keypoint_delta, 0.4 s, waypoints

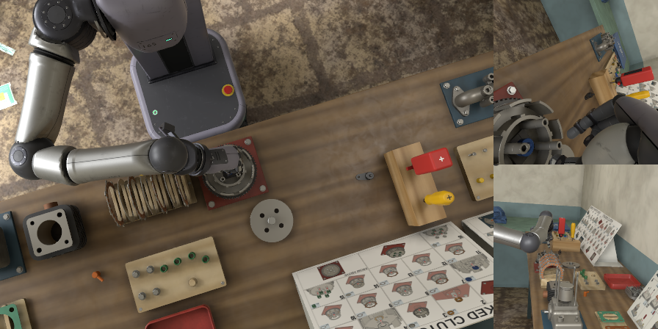R -41 984 106, 8 97 -25, 96 0 29, 13, tips 13 21 104, 13 57 106, 5 37 62, -8 34 56. Base. Camera 1122, 0 99 11, 100 0 0

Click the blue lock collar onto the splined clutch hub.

R502537491508504521483504513t500511499i501489498m500500499r500500500
